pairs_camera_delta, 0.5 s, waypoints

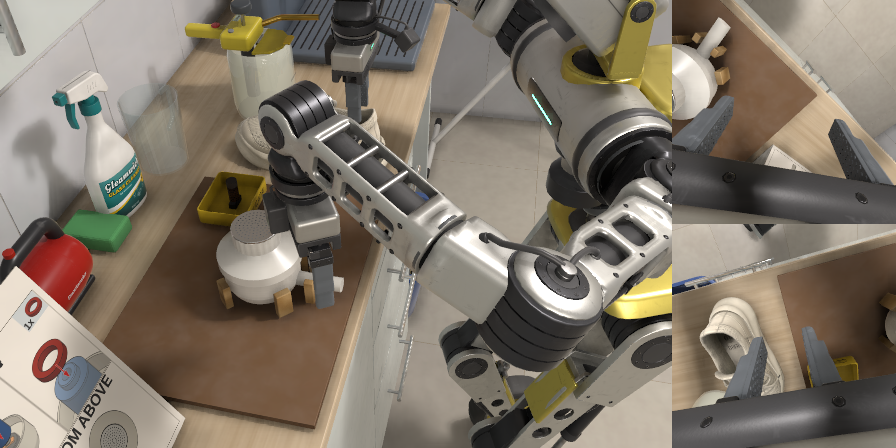R 35 -187 1103, 5 74 67, -27 66 -70, 36. L -27 50 827, 5 74 68, 27 64 -72, 95. Base. Camera 808, -5 -74 -68

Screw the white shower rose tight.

done
